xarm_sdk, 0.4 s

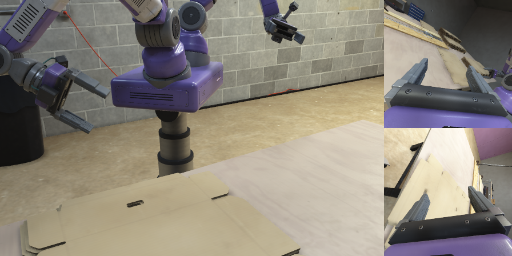R 16 -531 1031, 83 20 -52, 54 -4 84, 94. L 392 64 1139, 28 -96 -7, -88 -29 37, 94. Camera 455 -1181 1267, -29 89 -35, 95 30 -2
right.set_servo_cartesian([16.3, -530.9, 1031.1, 121.8, -8.3, 98.4])
right.set_gripper_position(850)
left.set_servo_cartesian([391.9, 63.6, 1139.0, 100.7, -67.8, 6.4])
left.set_gripper_position(850)

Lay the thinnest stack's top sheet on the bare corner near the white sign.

right.set_servo_cartesian([-1.1, -507.4, 955.9, 108.7, -6.4, 96.1])
left.set_servo_cartesian([391.9, 63.7, 1139.1, 100.7, -67.8, 6.5])
